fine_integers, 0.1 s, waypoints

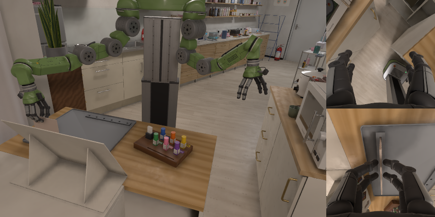R 546 -556 123, 5 17 -98, -97 25 0, 9, tips 18 -12 147, 18 13 147, -18 13 147, -18 -13 146. L 391 508 254, 15 15 -98, 46 -89 -6, 126, tips 18 74 147, 18 -74 147, -18 -74 147, -18 74 147. Base. Camera 1490 83 672, -90 -3 -43, -5 100 4
54621,-55591,12321,-18304,23711,1571,928,1836,-1226,14663,1842,1302,14658,-1842,1300,14659,-1842,-1330,14643,39070,50838,25376,-29372,-7037,-2719,12610,1842,7400,14657,1842,-7407,14654,-1842,-7407,14654,-1842,7407,14654,0,0,0

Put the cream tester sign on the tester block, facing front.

54649,-55620,12403,-18304,23711,1573,35,1836,-723,14665,1842,802,14657,-1842,800,14659,-1842,-880,14642,39081,50881,25347,-29416,-6945,-2742,12610,1842,7400,14657,1842,-7408,14653,-1842,-7408,14653,-1842,7407,14654,-6,31,2
